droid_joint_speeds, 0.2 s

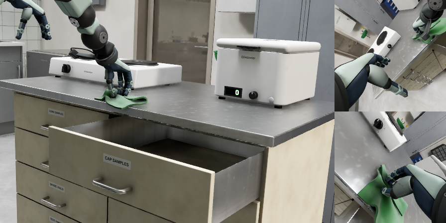R joints 141 1 8 100 5 2 -4, 609 -158 184, 10 0 -99, 99 8 10, 19, tips 13 22 105, 18 53 106, 3 54 105, -11 50 103. L joints 151 13 67 108 67 -17 3, 460 35 338, 0 0 -100, -100 0 0, 81, tips 13 10 103, 18 -89 104, 3 -89 105, -11 -90 102. Torso joints 664. Camera -292 -1030 388, 78 59 -20, 61 -79 5

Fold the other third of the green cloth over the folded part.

[0.01, -0.01, 0.02, 0.05, 0.01, 0.12, 0.02, 0.61, 0.000, -0.035, 0.000, 0.000, 0.043, 0.000, 0.000, 0.040, 0.000, 0.000, 0.041, 0.001, 0.00, 0.00, 0.00, 0.00, 0.00, 0.00, 0.00, 0.00, 0.000, 0.000, 0.000, 0.000, 0.000, 0.000, 0.000, 0.000, 0.000, 0.000, 0.000, 0.000, 0.000]
